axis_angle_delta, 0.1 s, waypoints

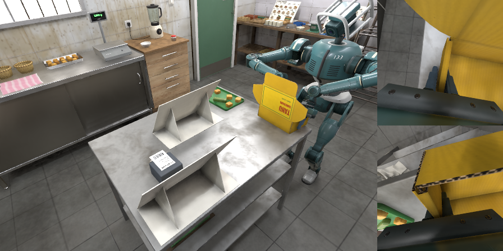R 472 -129 854, 43 -6 -90, 9 100 -2, 9. L 501 102 854, 44 -1 -90, -12 -99 -5, 15. Base. Camera 1557 526 1634, -46 -65 -60, -79 61 -6

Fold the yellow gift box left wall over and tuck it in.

right position: 0.1 -0.3 -0.6; rotation: -0.87 -0.41 0.27 2.9; gripper: 0.0
left position: 0.2 0.4 -1.6; rotation: 0.01 -0.95 0.30 1.9; gripper: 1.5
base: 0.0 0.0 0.0
